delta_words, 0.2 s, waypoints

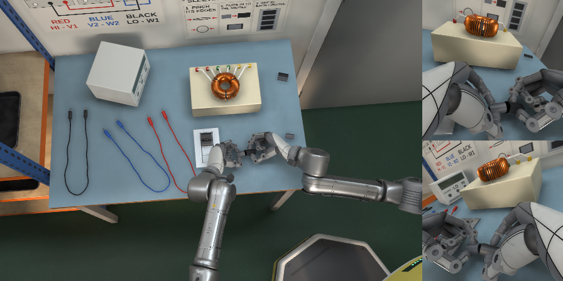R 107 1363 385, -80 56 -20, -24 0 97, 5, tips 17 35 123, 18 66 124, 7 47 78, -11 43 70. L 68 1362 376, 68 71 19, 27 0 -96, 4, tips 17 -37 122, 19 -65 123, 7 -48 68, -11 -47 60. Base. Camera 1382, -2 95 30, 100 2 0

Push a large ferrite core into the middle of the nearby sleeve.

R right 0 tipaway 1 tipright 2 close 2t500502500i500498500m500500499r500500499 L down 5 cw 1 close 4t500493498i501507498m500500500r500500500 B500500501
